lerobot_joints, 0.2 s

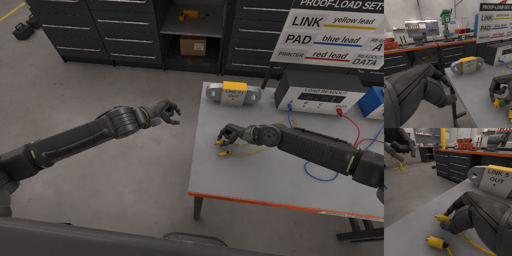R joints 54 42 -90 88 93 -19 17, 489 -57 878, -28 56 -78, 91 40 -3, 4, tips 13 27 104, 13 50 105, 5 37 57, -8 34 51, -18 34 46. L joints 32 53 -57 117 25 -34 80, 501 102 986, 14 -61 -78, -98 1 -18, 11, tips 12 -23 104, 12 -56 105, 6 -36 62, -8 -34 56, -18 -33 50. Torso joints 829. Base. Head 7 56. Camera 125 9 1488, 56 7 -83, 12 -99 0
{"right_j1.pos": 53.8, "right_j2.pos": 42.0, "right_j3.pos": -89.8, "right_j4.pos": 87.9, "right_j5.pos": 93.5, "right_j6.pos": -19.0, "right_j7.pos": 16.8, "right_grip.pos": 5, "right_thumb_x.pos": 12.8, "right_thumb_y.pos": 27.0, "right_thumb_z.pos": 103.9, "right_index_x.pos": 13.2, "right_index_y.pos": 50.1, "right_index_z.pos": 104.9, "right_middle_x.pos": 5.3, "right_middle_y.pos": 36.8, "right_middle_z.pos": 57.1, "right_ring_x.pos": -8.4, "right_ring_y.pos": 34.4, "right_ring_z.pos": 50.8, "right_little_x.pos": -18.1, "right_little_y.pos": 33.5, "right_little_z.pos": 46.3, "left_j1.pos": 31.5, "left_j2.pos": 53.2, "left_j3.pos": -56.9, "left_j4.pos": 116.6, "left_j5.pos": 24.8, "left_j6.pos": -34.2, "left_j7.pos": 79.5, "left_grip.pos": 13, "left_thumb_x.pos": 12.3, "left_thumb_y.pos": -22.9, "left_thumb_z.pos": 104.3, "left_index_x.pos": 12.5, "left_index_y.pos": -56.2, "left_index_z.pos": 105.1, "left_middle_x.pos": 5.5, "left_middle_y.pos": -36.3, "left_middle_z.pos": 62.0, "left_ring_x.pos": -8.1, "left_ring_y.pos": -34.0, "left_ring_z.pos": 55.5, "left_little_x.pos": -18.1, "left_little_y.pos": -33.1, "left_little_z.pos": 49.7, "t1.pos": 829.1, "forward.pos": 0.0, "left.pos": 0.0, "turn_left.pos": 0.0, "pan.pos": 6.8, "tilt.pos": 55.6}

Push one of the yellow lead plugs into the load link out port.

{"right_j1.pos": 56.0, "right_j2.pos": 43.9, "right_j3.pos": -91.2, "right_j4.pos": 92.6, "right_j5.pos": 72.8, "right_j6.pos": -19.1, "right_j7.pos": 49.0, "right_grip.pos": 0, "right_thumb_x.pos": 13.8, "right_thumb_y.pos": 31.0, "right_thumb_z.pos": 102.9, "right_index_x.pos": 13.7, "right_index_y.pos": 46.7, "right_index_z.pos": 104.0, "right_middle_x.pos": 5.2, "right_middle_y.pos": 36.7, "right_middle_z.pos": 56.8, "right_ring_x.pos": -8.5, "right_ring_y.pos": 34.7, "right_ring_z.pos": 50.4, "right_little_x.pos": -17.9, "right_little_y.pos": 33.8, "right_little_z.pos": 46.3, "left_j1.pos": 31.5, "left_j2.pos": 53.2, "left_j3.pos": -56.9, "left_j4.pos": 116.6, "left_j5.pos": 24.8, "left_j6.pos": -34.2, "left_j7.pos": 79.5, "left_grip.pos": 14, "left_thumb_x.pos": 12.2, "left_thumb_y.pos": -23.0, "left_thumb_z.pos": 104.3, "left_index_x.pos": 12.3, "left_index_y.pos": -56.0, "left_index_z.pos": 105.0, "left_middle_x.pos": 4.7, "left_middle_y.pos": -36.8, "left_middle_z.pos": 61.9, "left_ring_x.pos": -8.2, "left_ring_y.pos": -34.0, "left_ring_z.pos": 55.0, "left_little_x.pos": -17.9, "left_little_y.pos": -33.1, "left_little_z.pos": 49.5, "t1.pos": 829.1, "forward.pos": 0.0, "left.pos": 0.1, "turn_left.pos": 0.0, "pan.pos": 6.8, "tilt.pos": 55.6}
